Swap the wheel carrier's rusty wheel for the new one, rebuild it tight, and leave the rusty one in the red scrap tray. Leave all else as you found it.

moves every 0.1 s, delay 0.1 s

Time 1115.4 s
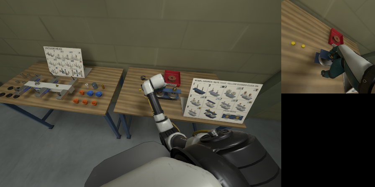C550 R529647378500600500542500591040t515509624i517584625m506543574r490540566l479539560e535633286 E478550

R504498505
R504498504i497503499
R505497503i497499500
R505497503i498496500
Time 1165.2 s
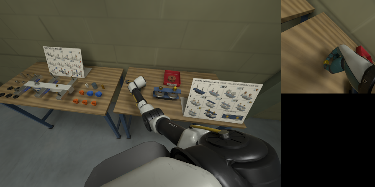C550 R495674406500600499510501599004t515534624i515561626m507544566r490541558l479540553e513618304 E478550

R500497499m500501498r500501499l500501499
R501488498501499500500
R502479497
R503472496r499502499
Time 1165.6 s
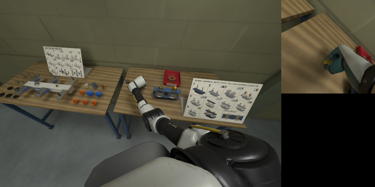C550 R495673406500600499510501599004t515534624i515561626m507545563r490541556l478541551e514618304 E478550

R505470495
R507469495
R510468494
R514468492
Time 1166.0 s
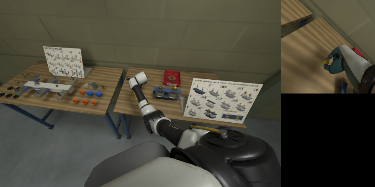C550 R498661404500600501509499600004t515534624i515561626m507545563r490543556l478542551e515620302 E478550

R518468490
R522469489
R525470488
R527474486
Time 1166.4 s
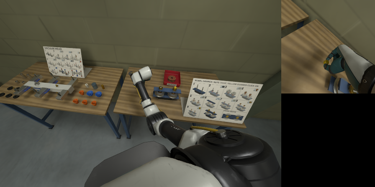C550 R504650402500600501509499600004t515534624i515561626m507545563r490543556l478542551e519622301 E478550

R527476486
R528481485
R529485486
R530490486
